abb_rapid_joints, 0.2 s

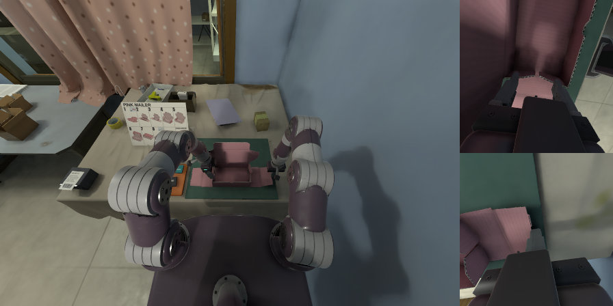R joints 9 63 11 94 -11 12 1, 452 -262 781, 0 -4 -100, 0 -100 4, 0. L joints -6 29 67 56 26 28 -108, 453 101 824, 2 -21 -98, -100 2 -2, 70. Torso joints 754. Base. Head 0 54. Camera 15 -2 1620, 58 0 -81, 0 -100 0
T_ROB_R: MoveAbsJ [9.2,62.6,10.8,94.2,-10.5,12.1,1.2], vmax, fine, tool0;
T_ROB_R: g_MoveTo 0.0;
T_ROB_L: MoveAbsJ [-5.9,29.2,66.7,55.8,25.6,28.4,-108.0], vmax, fine, tool0;
T_ROB_L: g_MoveTo 70.4;
Set_torso [753.9];
Set_base [0.0,0.0,0.0];
Set_head [0.1,54.4];

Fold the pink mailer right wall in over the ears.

T_ROB_R: MoveAbsJ [11.9,61.2,9.8,95.4,14.9,14.7,-26.2], vmax, fine, tool0;
T_ROB_L: MoveAbsJ [-6.0,29.7,67.1,55.6,25.9,27.8,-108.2], vmax, fine, tool0;
T_ROB_L: g_MoveTo 70.5;
Set_head [0.0,54.3];
